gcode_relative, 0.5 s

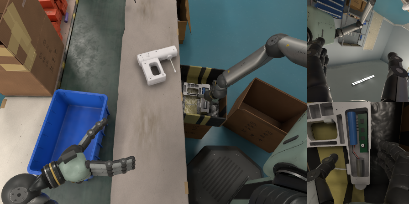R 462 -251 464, 23 -15 -96, -78 -62 -9, 85, tips 0 -52 145, 23 50 147, 0 50 147, -23 55 146. L 461 383 1121, -20 -96 -21, 97 -17 -17, 126, tips 0 76 145, 23 -74 147, 0 -74 147, -23 -74 147. Camera 293 411 1686, 29 -30 -91, -70 -71 1

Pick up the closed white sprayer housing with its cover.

T1 G91 G1 X1.7 Y3.5 Z83.1 A0.0 B0.0 C0.0 S85.6
T1 M100 (ring) 0.0 -1.3 0.0
T2 G91 G1 X0.0 Y0.1 Z0.0
